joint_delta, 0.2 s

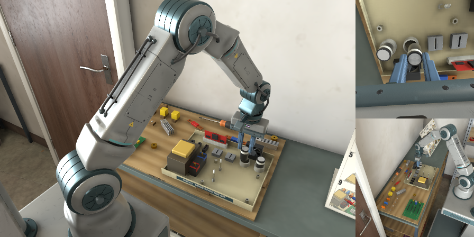R joints 23 37 2 102 -1 41 -23, 543 -182 87, 1 1 -100, -6 100 1, 26. Torso joints 555. Base. Camera -158 -390 702, 67 47 -57, 56 -83 -2

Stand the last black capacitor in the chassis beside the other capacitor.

R504518497492497491496475 B500500500
